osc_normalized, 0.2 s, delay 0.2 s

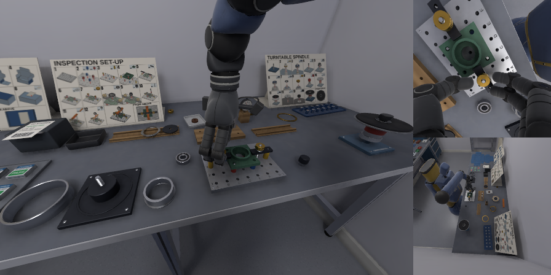R 440 -62 63, 0 -1 -100, -90 44 0, 32, tips 0 -27 158, 15 28 159, -15 26 159. Base. Head -3 34. Camera 142 -8 318, 83 -4 -56, -5 -100 0

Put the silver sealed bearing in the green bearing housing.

[0.009, 0.039, 0.099, 0.004, -0.013, 0.042, 0.51, 0.000, 0.000, 0.000, 0.000, 0.000, 0.000, 0.000, 0.000, 0.000, 0.000, 0.000, 0.000, 0.000, 0.000]
